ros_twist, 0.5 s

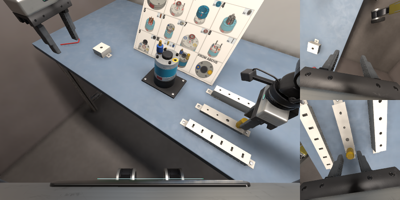R 278 -298 62, 0 0 -100, 81 -59 0, 38. L 450 239 212, 0 0 -100, -90 44 0, 59. Base. Head 0 57. Camera 110 0 439, 54 0 -84, 0 -100 0

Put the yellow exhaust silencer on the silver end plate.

right_twist: {linear: {x: -0.001, y: -0.001, z: -0.033}, angular: {x: 0.00, y: 0.00, z: 0.00}}
right_gripper: {position: 0.034}
left_twist: {linear: {x: 0.000, y: 0.000, z: 0.000}, angular: {x: 0.00, y: 0.00, z: 0.00}}
left_gripper: {position: 0.059}
cmd_vel: {linear: {x: 0.000, y: 0.000}, angular: {z: 0.000}}
head: {pan: 0.00, tilt: 0.00}
